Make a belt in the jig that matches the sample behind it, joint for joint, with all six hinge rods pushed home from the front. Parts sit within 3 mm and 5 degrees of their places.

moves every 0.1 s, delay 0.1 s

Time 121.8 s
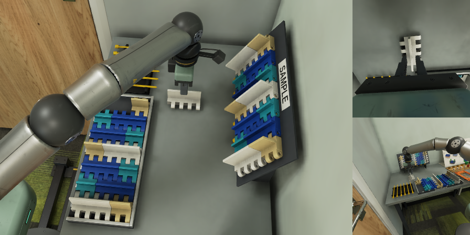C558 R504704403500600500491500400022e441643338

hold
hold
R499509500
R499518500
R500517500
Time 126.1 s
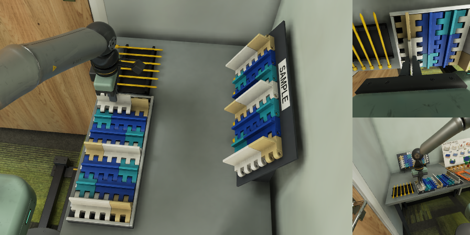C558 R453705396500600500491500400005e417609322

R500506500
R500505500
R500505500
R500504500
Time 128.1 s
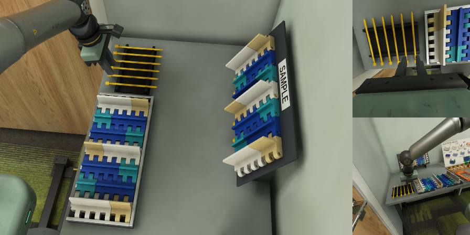C558 R450700421529596502489506401022e409611337

R493514553502501481500
R494514552502501482500
R494513549502501483500
R496511540502501485500
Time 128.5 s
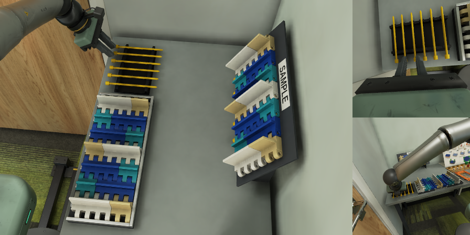C558 R447706444554584504490511401022e402623356

R496508529501500489500
R498504515501500494500
R500502507501500497500
hold
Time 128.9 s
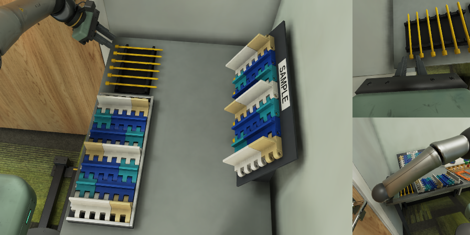C558 R446709455565576504490514401022e396633368

hold
hold
hold
R503510500500500500497
R506518500500500500497
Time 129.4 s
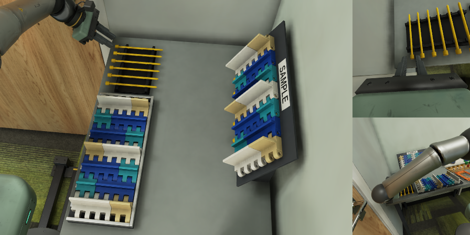C558 R446709455565576505491514401021e396634369

R506517500
R503510500
hold
hold
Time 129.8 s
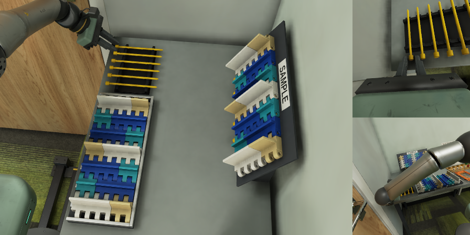C558 R448715455565576505491514401019e397636370

R500500500
hold
R500500500500500500481
R500500500
hold
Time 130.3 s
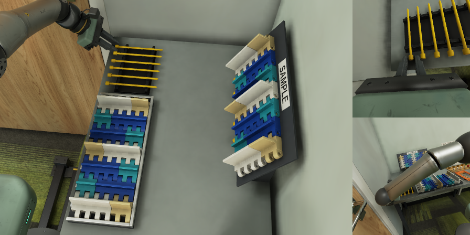C558 R448716455565576505491514401011e397637370

hold
R500499500
R498491500
R496483500
R495484500
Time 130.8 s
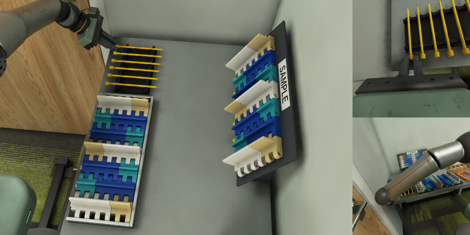C558 R448714455565576505491514401011e397636370

R496490501
hold
hold
R500500500
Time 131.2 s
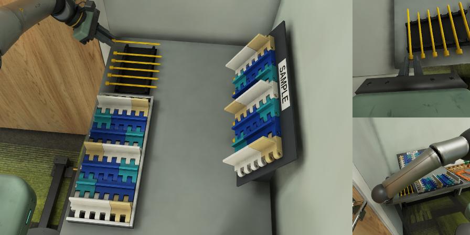C558 R446709456565576505491514401011e396634369

hold
R499499499
R497493496499500500500
R493487490
R482488477499500501500
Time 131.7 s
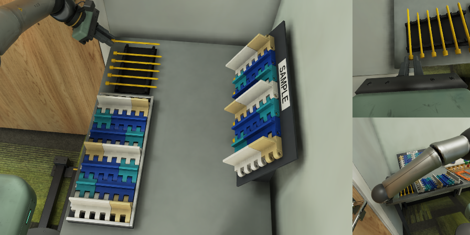C558 R446708455565576504491514401011e395633368

R472492465498500501500
R467493459497500500500e488468474
R466494456496501500500e488470473
R467495455496501501500
